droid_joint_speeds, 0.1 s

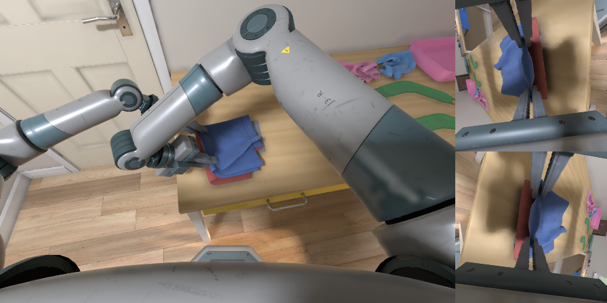R joints 93 -20 -118 98 89 -104 97, 440 52 815, 31 -61 -73, 23 -70 68, 8. L joints 53 47 -66 112 85 -55 -112, 561 90 816, 10 -68 -72, -22 69 -69, 7. Torso joints 652. Base. Head 0 57. Camera 125 3 1364, 54 0 -84, 0 -100 0

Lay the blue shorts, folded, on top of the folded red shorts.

[0.02, -0.05, 0.05, -0.04, 0.05, -0.04, 0.00, 0.82, 0.04, 0.05, 0.01, 0.05, 0.02, -0.06, 0.02, 0.78, 0.000, 0.000, 0.000, 0.00, 0.00, 0.00]
